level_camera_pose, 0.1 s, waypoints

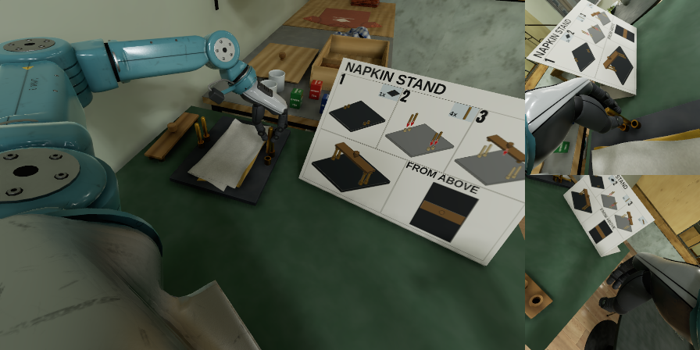R 434 315 -27, 0 100 0, 19 0 98, 30, tips 15 25 124, 21 69 126, 4 70 125. L 17 378 502, -1 100 0, -100 -1 0, 2, tips 16 -37 124, 22 -56 126, 5 -53 125. Base. Head 51 46. Camera 482, 0 72 70, 100 0 0
R608579243500600500519500598030t500500500i500500500m500500500 L504594376499600500400499500002t500500500i500500500m500500500 B500500500 E500500

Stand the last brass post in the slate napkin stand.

R609579243500600500519500598030 L504596375499600500400499500000t502491497i498509496m499501499 E499500
